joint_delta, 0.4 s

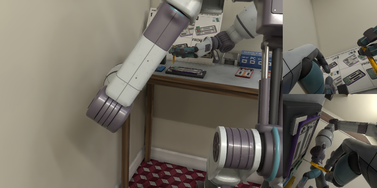R joints 118 8 -134 91 -142 -56 131, 534 283 932, 7 99 -8, -100 7 2, 2, tips 21 45 153, 33 67 155, 9 67 154. L joints 2 29 13 113 -9 15 55, 617 390 904, 88 -31 -36, -41 -11 -91, 3, tips 24 -41 133, 27 -75 135, 9 -54 93. Torso joints 467. Base. Camera -870 237 1254, 92 13 -37, 16 -99 3

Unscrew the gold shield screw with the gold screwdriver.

R505449474415444378554498t503512496i499493498m499495498 L500501500499500501501501t500500500i500499500m500500499 B500500500
